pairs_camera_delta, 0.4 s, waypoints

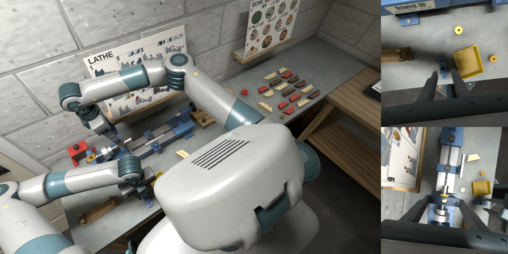R -313 31 820, 16 46 87, 56 68 -47, 85. L -196 283 840, -1 58 82, 81 -47 35, 40. Base. Camera 926, 1 -58 -82

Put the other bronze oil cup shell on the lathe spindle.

R: position x=+0 y=+5 z=+6 grip=-10 | L: position x=-2 y=+13 z=+14 rotation rx=+0.0 ry=+0.0 rz=+0.0 grip=-2
